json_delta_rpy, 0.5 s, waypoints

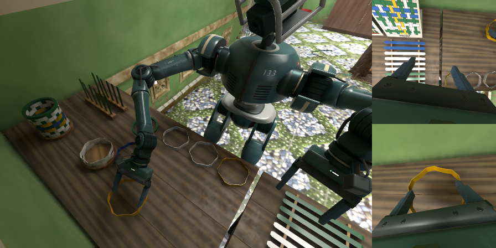R 672 -176 83, 71 9 -69, 13 -99 1, 104. L 487 269 319, 38 -10 -92, -25 -97 0, 90. Base. Camera 761 125 732, -57 -37 -74, -56 83 2

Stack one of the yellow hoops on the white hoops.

{"right": {"position": {"x": -33.2, "y": -132.0, "z": 10.8}, "rotation": {"roll": 0.1, "pitch": -0.2, "yaw": -2.8}, "grip": 0.97}, "left": {"position": {"x": -0.1, "y": 0.3, "z": 0.1}, "rotation": {"roll": -0.2, "pitch": 0.3, "yaw": -0.3}}, "base": {"forward": -0.1, "left": 0.0, "turn_left": 0.0}}
